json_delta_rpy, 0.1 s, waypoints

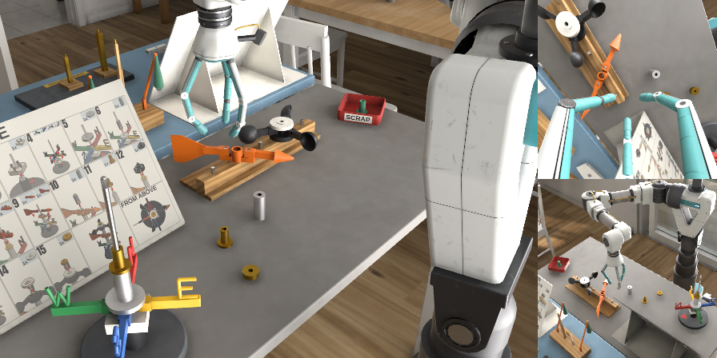R 555 -182 910, -1 1 -100, -34 94 1, 52, tips 0 -32 200, 28 16 200, -28 16 200. Base. Camera -71 625 1462, 45 -70 -55, -84 -54 0

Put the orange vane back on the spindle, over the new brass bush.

{"arm": {"position": {"x": 21.3, "y": -77.0, "z": -54.8}, "rotation": {"roll": -0.7, "pitch": -0.1, "yaw": 0.0}, "thumb": {"thumb_x": 0.0, "thumb_y": -0.1, "thumb_z": 0.0}, "index": {"index_x": 0.1, "index_y": 0.1, "index_z": 0.0}, "middle": {"middle_x": -0.1, "middle_y": 0.1, "middle_z": 0.0}}, "base": {"forward": 0.9, "left": -0.8, "turn_left": 0.0}}
